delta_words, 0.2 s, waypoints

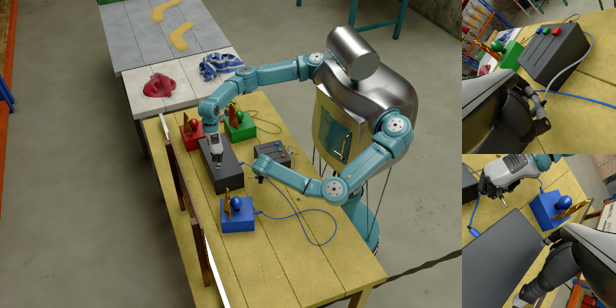R -140 1199 1179, -24 93 28, 31 34 -89, 72, tips 15 -12 123, 15 105 124, 6 44 74. L 47 1314 1141, -9 100 -1, 10 0 -99, 2, tips 18 -34 106, 18 -57 107, 6 -45 63. Base. Camera 2159, -4 71 70, 100 6 0

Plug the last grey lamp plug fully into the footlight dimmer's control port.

R right 0 tipaway 0 open 1t500500500i500500500m500500500 L left 1 tipaway 0 close 2t501491496i502508496m500500500 B500500500
